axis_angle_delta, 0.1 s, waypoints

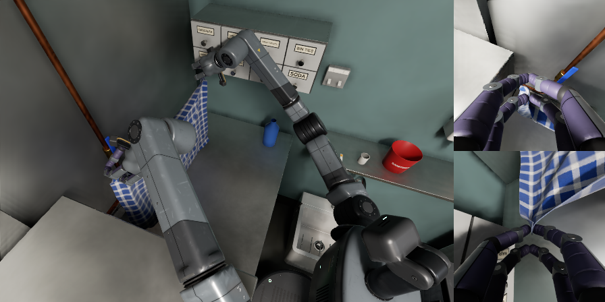R 797 -584 517, 69 -37 -62, 49 87 2, 0, tips 22 -5 176, 22 14 177, -22 7 178, -22 -7 178. L 799 -18 516, 74 18 -64, 34 -93 14, 0, tips 22 5 177, 22 -7 178, -22 -9 176, -22 10 177. Camera 364 235 1078, 22 -60 -77, -93 -36 1

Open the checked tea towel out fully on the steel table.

right position: 0.0 0.0 0.0; rotation: 0.74 0.67 0.02 0.2; gripper: 0.0; thumb: 0.0 1.3 -0.6; index: 0.0 -1.9 -0.8; middle: 0.0 -2.0 -1.0; ring: 0.0 2.1 -1.0
left position: 0.0 0.0 0.0; gripper: 0.0; thumb: 0.0 -2.6 -1.5; index: 0.0 3.9 -2.4; middle: 0.0 3.5 -2.1; ring: 0.0 -3.8 -2.2
